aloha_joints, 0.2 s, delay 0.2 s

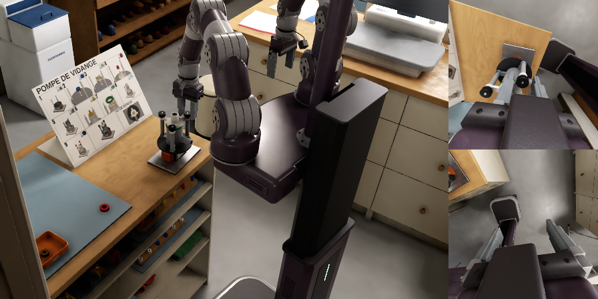R joints 28 -10 34 123 0 33 -28, 278 -307 310, 0 0 -100, 0 -100 0, 94. L joints -29 39 29 79 0 32 -47, 443 -22 172, 0 0 -100, -97 -24 0, 38. Torso joints 893. Base. Camera -576 998 1159, 50 -61 -62, -74 -67 6
[-0.504, 0.682, 0.507, 1.385, -0.004, 0.565, -0.823, 0.41, 0.496, -0.168, 0.596, 2.141, 0.001, 0.574, -0.497, 1.00, 0.893, 0.000, 0.000, 0.000]

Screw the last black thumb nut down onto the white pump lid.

[-0.502, 0.684, 0.505, 1.382, 0.007, 0.569, 0.076, 0.41, 0.496, -0.168, 0.596, 2.140, 0.001, 0.574, -0.496, 1.00, 0.893, 0.000, 0.000, 0.000]
